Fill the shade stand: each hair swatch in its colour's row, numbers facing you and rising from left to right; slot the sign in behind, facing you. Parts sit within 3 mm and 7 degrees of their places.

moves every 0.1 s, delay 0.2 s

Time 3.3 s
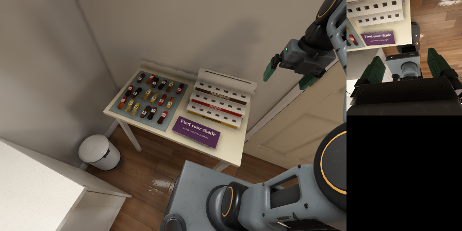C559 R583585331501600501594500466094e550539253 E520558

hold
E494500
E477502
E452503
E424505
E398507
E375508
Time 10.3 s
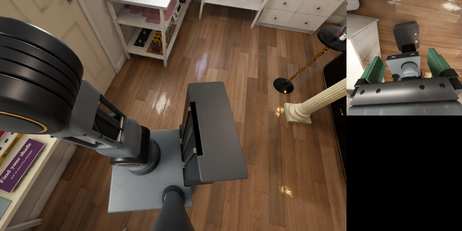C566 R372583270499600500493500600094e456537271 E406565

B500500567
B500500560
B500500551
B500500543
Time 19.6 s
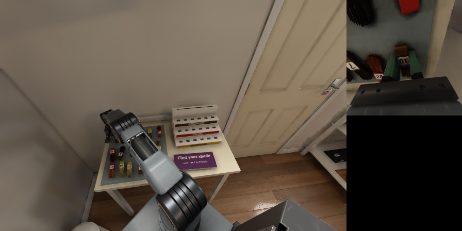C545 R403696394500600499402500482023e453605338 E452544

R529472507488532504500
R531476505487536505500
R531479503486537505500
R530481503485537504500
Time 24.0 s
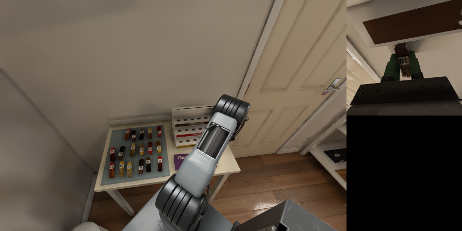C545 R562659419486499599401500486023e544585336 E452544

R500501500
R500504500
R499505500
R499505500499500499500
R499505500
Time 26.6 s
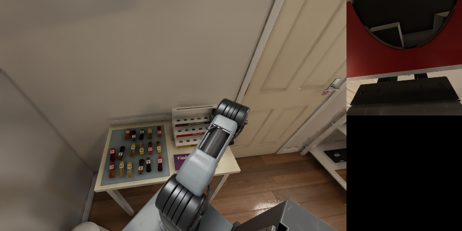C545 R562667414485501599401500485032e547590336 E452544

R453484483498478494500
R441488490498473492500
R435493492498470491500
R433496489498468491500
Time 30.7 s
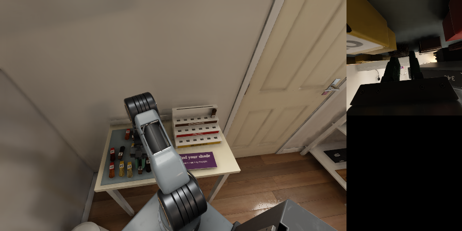C545 R451696341503569428600500504023e469587342 E452544

R500490500
R502479501501500501500
R510469508502503507500
R519464516504507514500
R528466525511511521500
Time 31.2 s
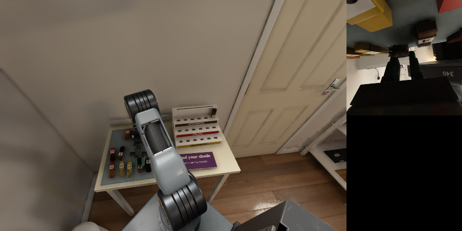C545 R453687343499571429600505503023e474580339 E452544

R533471531518513526500
R535476537524512525500
R537481542528511521500
R539484544530509515500
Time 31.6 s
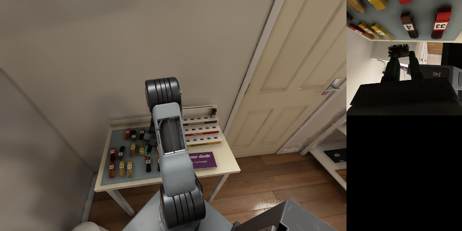C545 R466674356460578452591541492023e494565333 E452544

R542485544531508509500
R544485543531507504500
R547486541530507500500
R549487538528506496500
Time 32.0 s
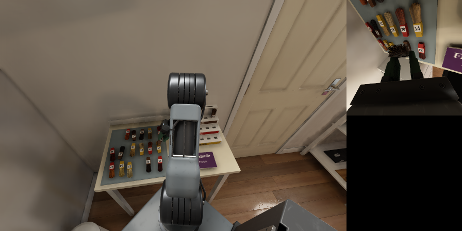C545 R485667376443582497582557505023e508559326 E452544

R551487536526506493500
R553487534524506490500
R555488531523506488500
R556489529520506486500
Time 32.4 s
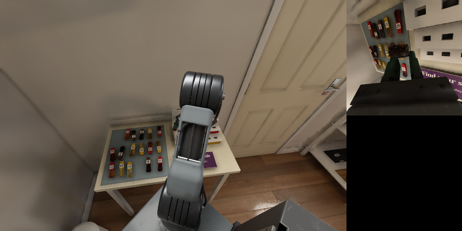C545 R509661392452580535588545518023e516557321 E452544

R557490527518506485500
R557493526516506484500
R556497525513506484500
R547505523510505486500
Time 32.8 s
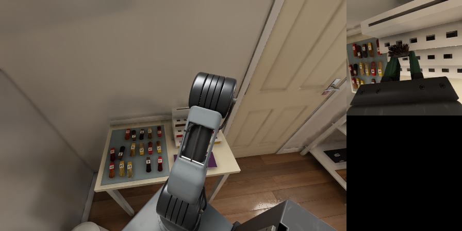C545 R534656404474575561596519519023e522558321 E452544

R535512521507504489500
R519515517504502493500
R507514512
R501509507500500499500
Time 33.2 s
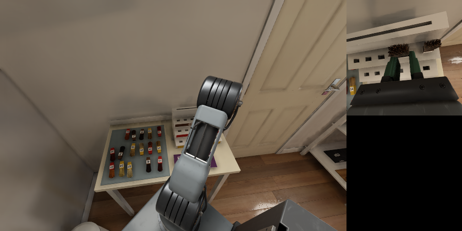C545 R551660412489571570599501514023e528563326 E452544

hold
hold
hold
hold
R499502499501500500500
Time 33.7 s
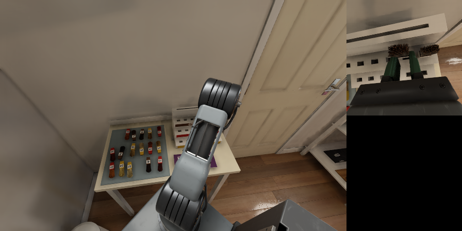C545 R551662414490571570599500514023e529565328 E452544

R500503499
R501503499
R500503500
R500504500
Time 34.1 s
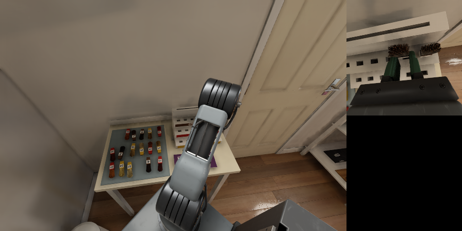C545 R551663414490570571599500514023e529566328 E452544

R500504500
R500506500
R500508500
R500510500
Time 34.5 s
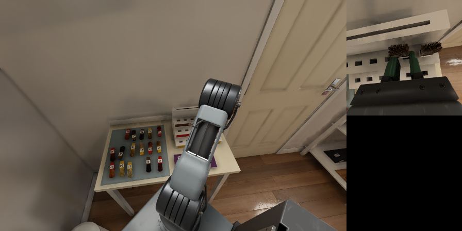C545 R551664414490569572599500514023e530566329 E452544

R500501501499500500500
hold
hold
hold
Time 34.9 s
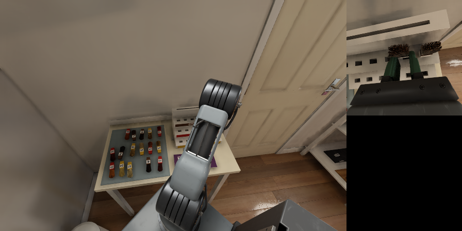C545 R551664414490569572599500514023e529566329 E452544

hold
hold
R500500499498500500500
R500499499
R500498500
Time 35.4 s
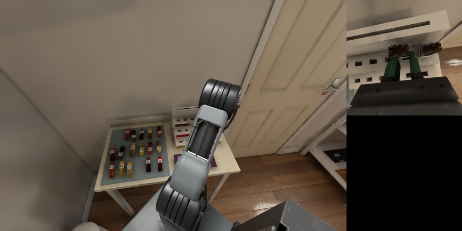C545 R551664414490570571599500514023e529566329 E452544

R500498500
hold
hold
hold
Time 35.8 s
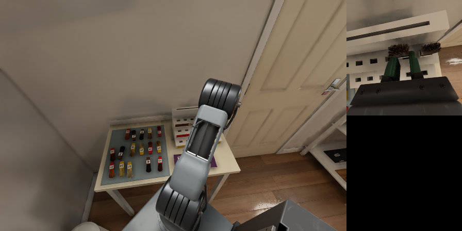C545 R551663414490570570599500514023e529566328 E452544

hold
R500500498
R500502498
R501504499
R501505500
R500505500
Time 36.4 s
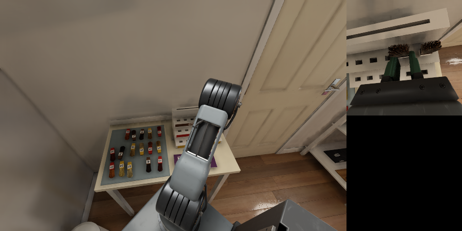C545 R551664413490570570599500514023e530566329 E452544

R499505500
R499506500
R500505500
R500504500
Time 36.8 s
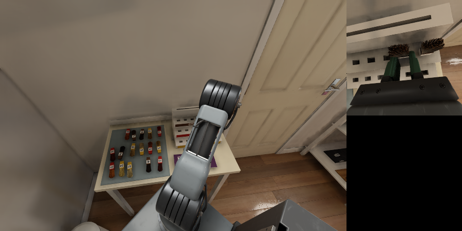C545 R551667413490570570599500514023e530567330 E452544

R500503500500501500515
R500502500500501500509
hold
hold
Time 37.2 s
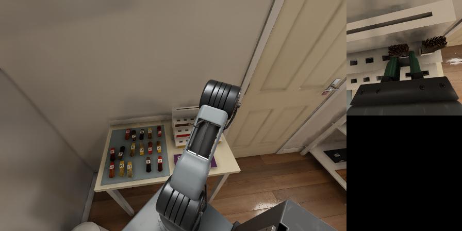C545 R551668413490570571599500513023e530568330 E452544

hold
R500500500
hold
hold
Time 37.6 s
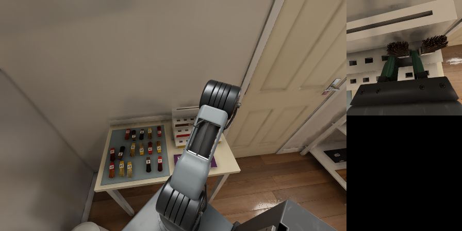C545 R551668413490570571599500513032e530568330 E452544

hold
hold
hold
hold
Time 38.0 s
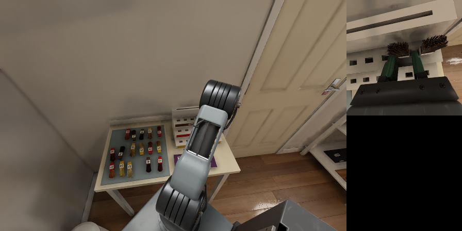C545 R551668413490570571599500513032e530568330 E452544

R501493493
R499486486500498499500
R483483483499491498500
R464486484498483497500
R448493486497476496500
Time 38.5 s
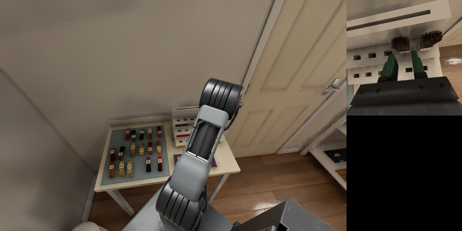C545 R548663408487571569598499519032e528563326 E452544

R439500486496470495500
R436504486497466495500
R437506486498464495500
R439506485499463494500
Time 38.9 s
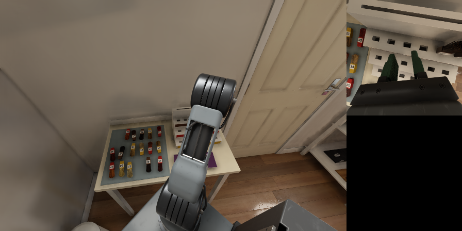C545 R523662401466576556581493558032e521559324 E452544

R441507484500462494500
R444508484500461494500
R448508485500461494500
R453508486501461495500
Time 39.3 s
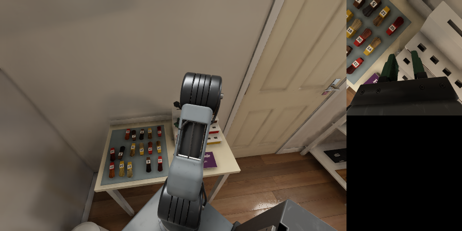C545 R498665395449580530535488593032e513560327 E452544

R456509487502462495500
R459509491502462495500
R462510493502462494500
R464511495503463494500
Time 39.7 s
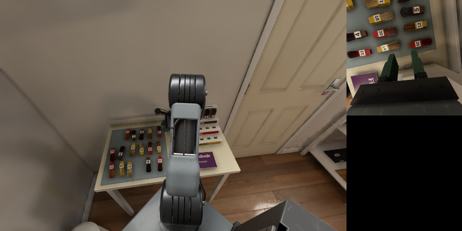C545 R478669389447585500476485596032e504564333 E452544

R465511498504463495500
R465512502504463494500
R465514505504463493500
R464516508505463493500
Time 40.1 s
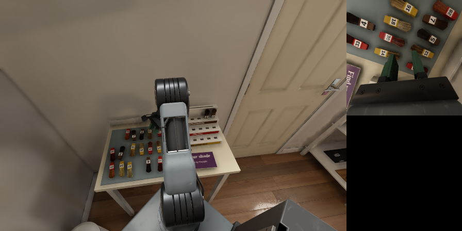C545 R462674388463590478426485566032e492571339 E452544

R462517511506463494500
R459520513508464493500
R458522515508466493500
R462523513508471494500
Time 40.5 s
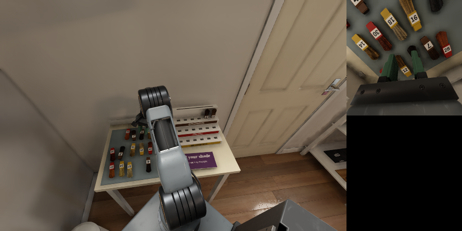C545 R445682393488595472401492513032e477584344 E452544

R468523511507478496500
R479520506505487498500
R489516503503494499500
R496508501502498500500
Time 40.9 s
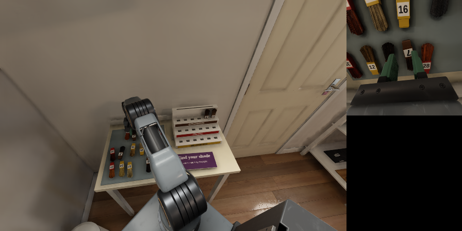C545 R431692397504598480402500478032e466599345 E452544

hold
R500500500500500500500
hold
hold
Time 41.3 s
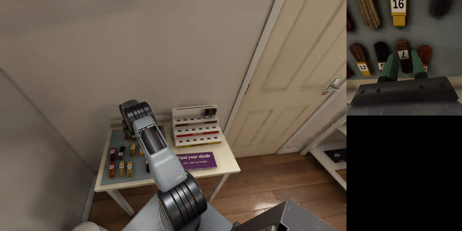C545 R430694398505598482403500476032e464600345 E452544

R501506500
R501511500501500500500
R500511501
R500507501501500500482
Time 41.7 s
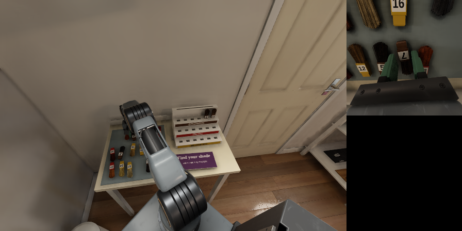C545 R430696397505598482403501476032e464602345 E452544

R500505500
hold
R500501500
hold
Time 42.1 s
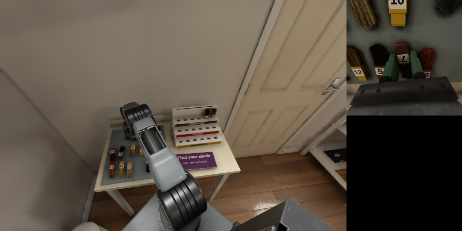C545 R430699398505598483403501476023e464603346 E452544

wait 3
R500490500
R502479499499502500500
R509473495495513501500
R516473490490524501500
